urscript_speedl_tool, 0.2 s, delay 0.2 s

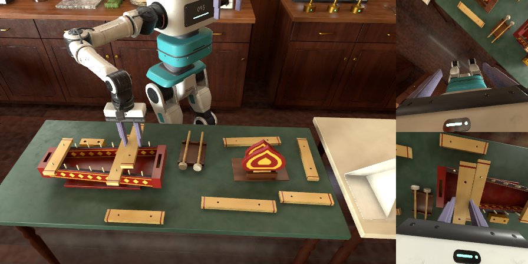R -235 700 704, 1 100 0, -100 1 3, 41. L 125 391 1162, 0 100 0, -69 0 -72, 128. Base. Camera 871, 0 68 74, 100 0 0

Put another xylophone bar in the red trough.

speedl(in_tool([0.025, 0.268, 0.015, 0.00, 0.00, 0.00]), a=5) # right
rq_move(193) # right
speedl(in_tool([0.000, 0.000, 0.000, 0.00, 0.00, 0.00]), a=5) # left
rq_move(0) # left
set_base([0.000, 0.000, 0.00])
